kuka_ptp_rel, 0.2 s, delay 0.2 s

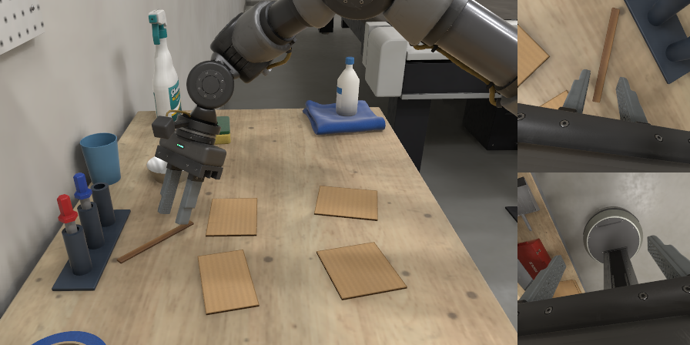R joints 157 -2 -123 109 -31 52 -150, 380 0 183, 0 0 -100, 0 -100 0, 110. L joints -19 129 -45 81 -51 27 -139, 192 837 37, -34 30 -89, 68 73 -1, 36. Torso joints 610. Camera -437 686 445, 88 2 -47, 1 -100 -2

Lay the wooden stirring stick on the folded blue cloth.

R: PTP_REL {A1 -0.03, A2 -0.06, A3 -0.01, A4 -0.07, A5 0.00, A6 0.03, A7 -0.01}
L: PTP_REL {A1 -0.76, A2 -0.64, A3 0.42, A4 -0.14, A5 0.18, A6 -0.29, A7 0.27}
L: GRIP(26.2)
